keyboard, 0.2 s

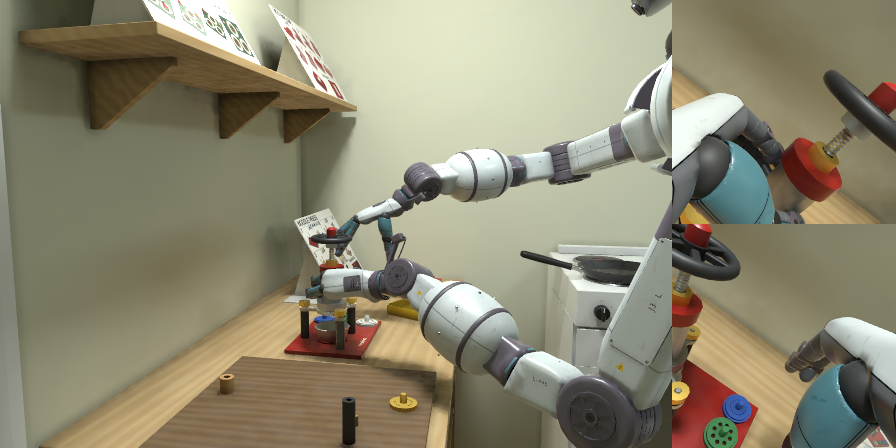R 77 263 1480, -17 98 3, -97 -17 15, 119, tips 21 -14 152, 30 130 154, 6 130 154. L -11 310 1315, -21 34 92, 97 0 23, 42, tips 21 -27 153, 29 -89 154, 5 -90 154. Base. Camera 457, 0 12 99, 100 1 0

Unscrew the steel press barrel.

L> q3 x15
